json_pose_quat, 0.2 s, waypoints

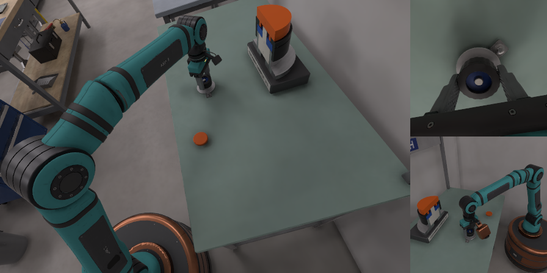R 653 520 38, 0 0 -100, -68 -73 0, 60. Base. Camera 530 -109 635, 4 53 -84, 91 -36 -19
{"arm": {"position": [0.653, 0.520, 0.038], "rotation": [0.002, 0.930, -0.367, -0.001], "gripper": 0.060}, "base": [0.000, 0.000, 0.000]}

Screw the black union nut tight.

{"arm": {"position": [0.653, 0.520, 0.036], "rotation": [0.003, 0.822, -0.570, -0.002], "gripper": 0.058}, "base": [0.001, 0.000, 0.000]}
